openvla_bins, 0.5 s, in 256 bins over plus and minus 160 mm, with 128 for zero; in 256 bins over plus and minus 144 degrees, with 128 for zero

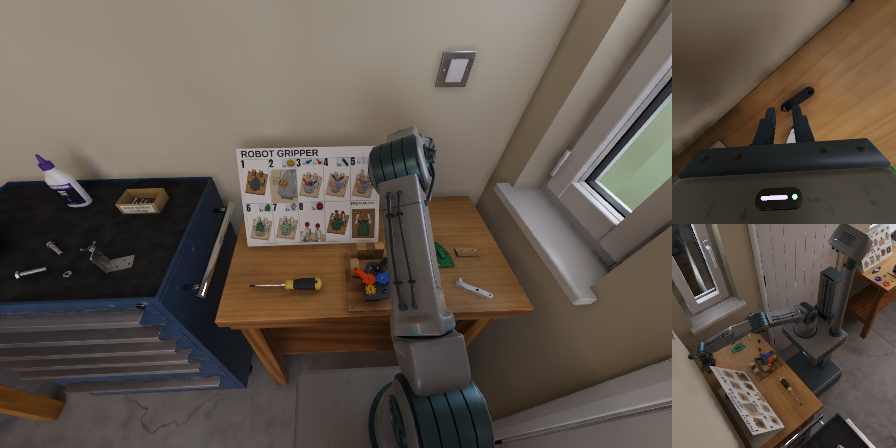R 260 -91 965, 8 57 82, 85 39 -36, 22. Base. Camera 683, 0 -68 -73

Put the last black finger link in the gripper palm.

128 136 136 128 128 128 52 128 128 128
